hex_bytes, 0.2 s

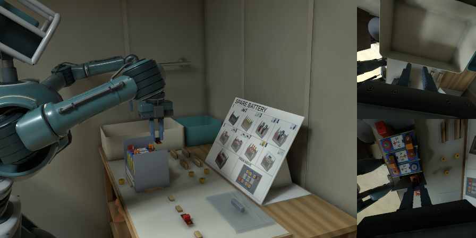R -88 317 1077, -1 100 0, 94 1 35, 17. L -207 289 1458, 0 100 -1, 94 0 34, 28. Base. Camera 1289, -1 23 97, 100 5 0

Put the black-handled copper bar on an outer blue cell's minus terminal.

8CD8098E3800800800FFF800800800800800800BF6800800800
